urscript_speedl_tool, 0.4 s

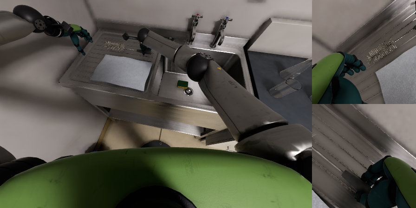R -85 497 651, -10 99 11, 4 -11 99, 11, tips 17 35 124, 20 61 125, 4 60 125, -12 59 121, -27 56 109. L -377 369 530, 3 99 13, -20 13 -97, 77, tips 15 -1 125, 21 -91 125, 4 -96 125, -13 -97 122, -28 -96 106. Camera 813, 0 90 44, 100 0 0

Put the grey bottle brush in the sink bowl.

speedl(in_tool([-0.125, -0.080, -0.132, 0.05, 0.02, -0.05]), a=5) # right
rq_move(255) # right
set_thumb([0.000, 0.000, 0.000]) # right
set_index([0.000, 0.000, 0.000]) # right
set_middle([0.000, 0.000, 0.000]) # right
set_ring([0.000, 0.000, 0.000]) # right
set_little([0.000, 0.000, 0.000]) # right
speedl(in_tool([0.000, 0.060, 0.031, -0.06, 0.01, 0.02]), a=5) # left
rq_move(122) # left
set_thumb([0.000, -0.022, 0.000]) # left
set_index([0.000, 0.019, 0.000]) # left
set_middle([0.000, 0.029, 0.000]) # left
set_ring([0.000, 0.027, 0.000]) # left
set_little([0.001, 0.028, 0.005]) # left
